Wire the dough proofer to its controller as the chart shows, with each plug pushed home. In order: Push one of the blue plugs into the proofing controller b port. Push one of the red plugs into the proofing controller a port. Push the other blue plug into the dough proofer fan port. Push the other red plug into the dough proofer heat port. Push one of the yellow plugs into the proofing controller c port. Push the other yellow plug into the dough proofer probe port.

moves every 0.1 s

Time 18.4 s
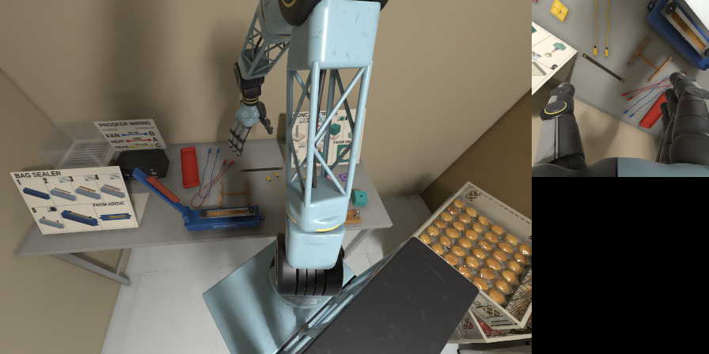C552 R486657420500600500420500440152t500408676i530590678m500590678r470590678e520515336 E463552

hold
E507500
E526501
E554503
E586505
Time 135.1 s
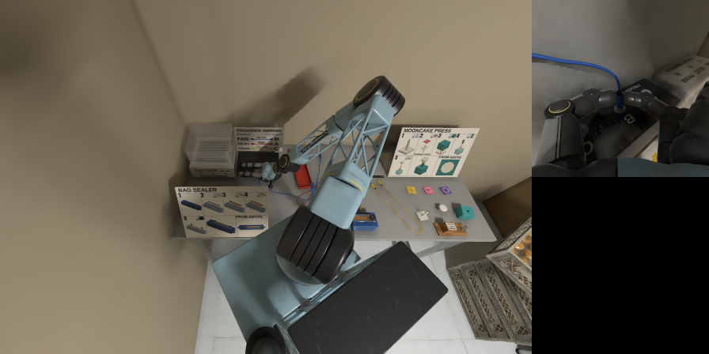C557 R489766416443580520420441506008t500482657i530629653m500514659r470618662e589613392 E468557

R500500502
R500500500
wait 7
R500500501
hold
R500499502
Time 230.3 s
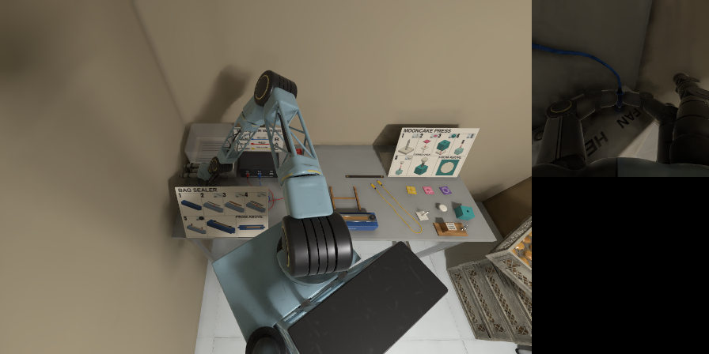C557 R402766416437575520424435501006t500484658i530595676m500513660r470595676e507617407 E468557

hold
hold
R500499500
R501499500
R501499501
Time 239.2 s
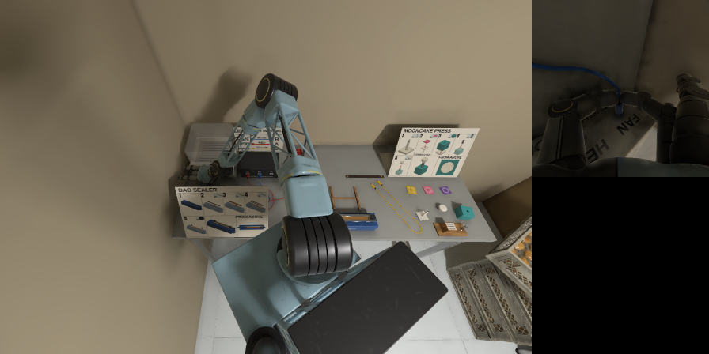C557 R401767414435572522426433499000t500486657i530599675m500509660r470594677e508620407 E468557

Rt500511494m500482489
R500499504t500512493m500480487
R500499505t500513493
Rm500480487
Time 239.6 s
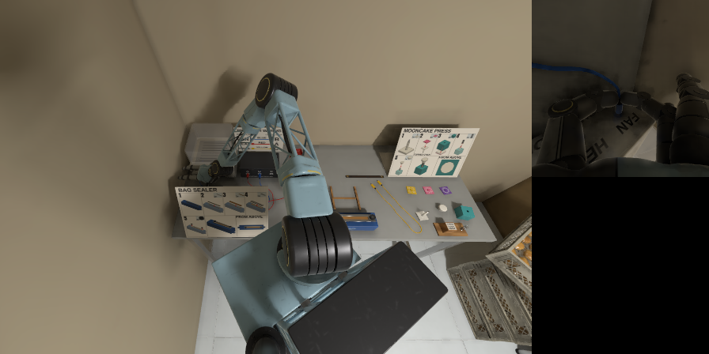C557 R401767414435572522426433500000t500486657i530599675m500509659r470594677e508619407 E468557

R500500505t500513493
R500500506
R500500507
R500499507
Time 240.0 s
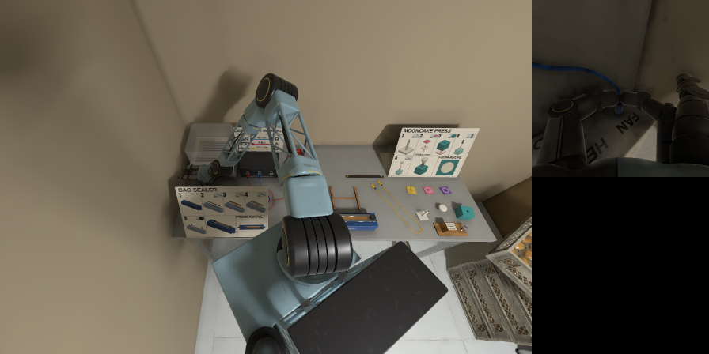C557 R401767415435572522426433500000t500486657i530599675m500509659r470594677e508619408 E468557

R499499507
R499499506
R500499506
hold
hold
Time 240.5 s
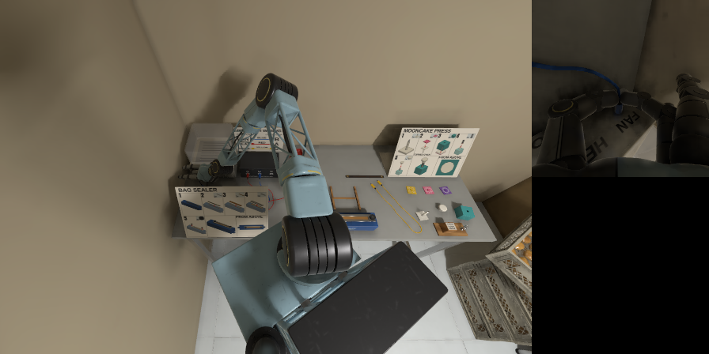C557 R401767415435572522426433500000t500486657i530599675m500509659r470594677e509619407 E468557

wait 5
R500499504
hold
R500500503
R500500502
hold
R500499501
R500500500
R500500500
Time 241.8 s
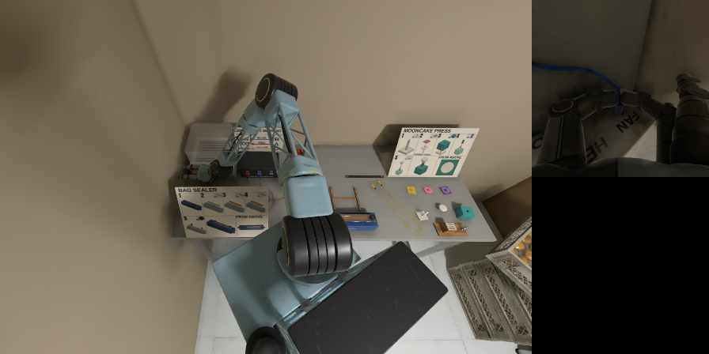C557 R401767415435572522426433500000t500486657i530599675m500509659r470594677e508619407 E468557

R500500499
R500500498t500510495m500484491r500499500
Rt500506497i500498500m500489494r500497501
Ri500499500m500490495r500499500
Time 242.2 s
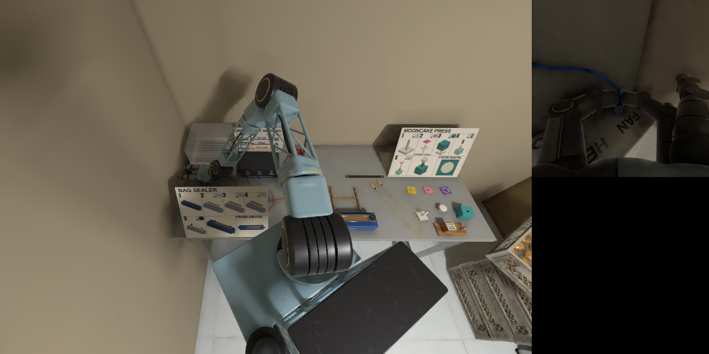C557 R401767415435572522426433499000t500486657i530598675m500509660r470593677e508619407 E468557

Rt500507496i500499500m500488493r500501500
Rt500509495i500497501m500485491r500502499
Rt500510495m500483490
Rt500511494m500482489
Rt500513493m500480487
Rt500513492m500479486
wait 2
R500499499t500511493i500503499m500482488r500503499
Rt500504497i500514492m500493494r500514493
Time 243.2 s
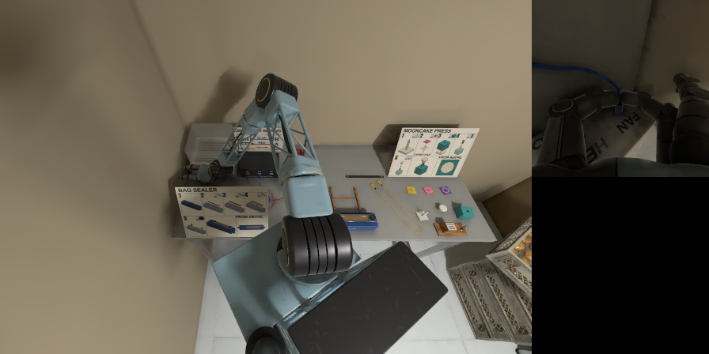C557 R401767415435572522426433499000t500486657i530597676m500509660r470596676e508619407 E468557

Rt500495500i500524486m500506499r500523486
Rt500492501i500521486m500510500r500522486
R503496497t500492502i500515488m500510501r500516489
R507491496t500495501i500509493r500509492
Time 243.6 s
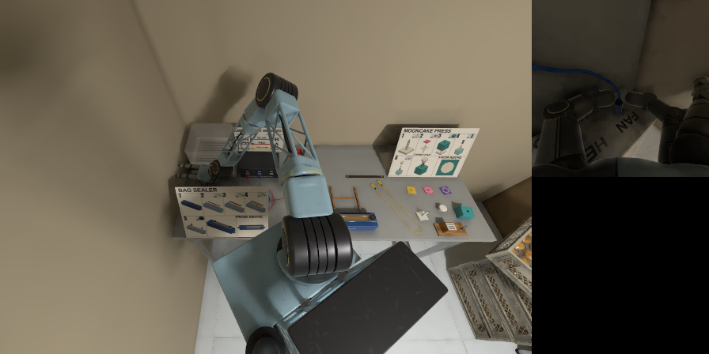C557 R402766414435572522426433499016t500479658i530620660m500519660r470622660e509619407 E468557

R513486494t500498500m500502500
R515485492500500499500r500504496
R511489495r500503497
Rr500503497
